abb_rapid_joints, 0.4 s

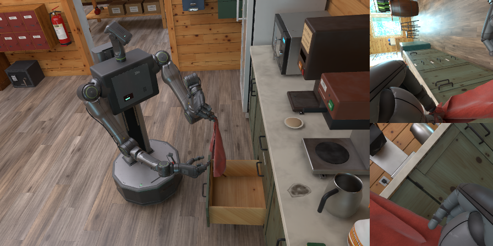R joints 22 -9 76 70 -46 11, 693 84 752, 0 100 -9, 100 0 0, 21, tips 17 28 148, 18 82 149, 8 51 89, -12 48 79, -26 46 71. L joints 47 4 125 9 -109 -62, 690 165 1019, 71 38 -59, -44 90 6, 0, tips 18 -45 149, 20 -62 150, 8 -54 75, -12 -51 66, -26 -50 60. Torso joints 609. Camera 1554 -623 1947, -64 44 -63, 63 77 -10
T_ROB_R: MoveAbsJ [22.4,-8.8,76.1,69.8,-45.7,11.4], vmax, fine, tool0;
T_ROB_R: g_MoveTo 20.5;
T_ROB_R: Set_thumb [17.3,28.4,148.0];
T_ROB_R: Set_index [18.0,82.0,148.8];
T_ROB_R: Set_middle [7.5,51.4,88.7];
T_ROB_R: Set_ring [-11.8,47.6,78.7];
T_ROB_R: Set_little [-25.7,46.4,70.8];
T_ROB_L: MoveAbsJ [47.2,3.6,125.2,9.5,-109.5,-61.9], vmax, fine, tool0;
T_ROB_L: g_MoveTo 0.0;
T_ROB_L: Set_thumb [17.9,-45.1,148.6];
T_ROB_L: Set_index [19.7,-62.5,149.9];
T_ROB_L: Set_middle [7.9,-53.9,74.7];
T_ROB_L: Set_ring [-11.9,-51.4,66.2];
T_ROB_L: Set_little [-26.1,-50.1,60.2];
Set_torso [609.1];

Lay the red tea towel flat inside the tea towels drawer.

T_ROB_R: MoveAbsJ [23.7,-8.9,73.8,71.9,-46.6,9.1], vmax, fine, tool0;
T_ROB_R: g_MoveTo 20.7;
T_ROB_R: Set_index [18.1,82.5,148.9];
T_ROB_R: Set_middle [7.5,51.4,88.8];
T_ROB_R: Set_ring [-11.9,47.7,79.1];
T_ROB_R: Set_little [-25.5,46.3,71.1];
T_ROB_L: g_MoveTo 0.2;
T_ROB_L: Set_thumb [19.2,-60.8,143.6];
T_ROB_L: Set_index [22.4,-46.5,144.1];
T_ROB_L: Set_middle [7.9,-54.0,74.7];
T_ROB_L: Set_ring [-12.3,-51.1,66.1];
T_ROB_L: Set_little [-25.6,-50.0,60.2];
